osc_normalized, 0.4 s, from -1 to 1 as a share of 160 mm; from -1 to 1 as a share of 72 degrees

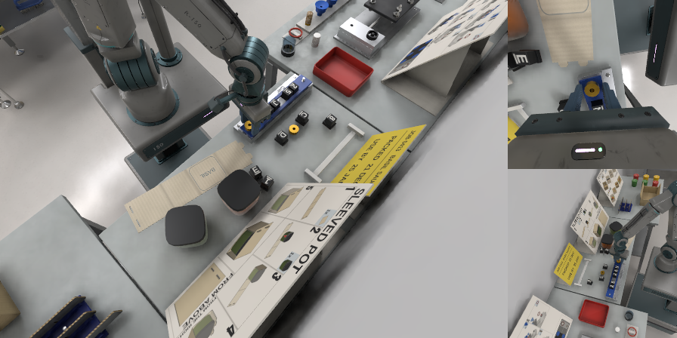R 356 153 48, 0 1 -100, -100 7 0, 37. Camera 676 -112 670, -31 27 -91, 65 76 1

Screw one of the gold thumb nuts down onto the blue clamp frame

[0.000, -0.002, 0.005, 0.002, 0.001, 0.655, 0.32]
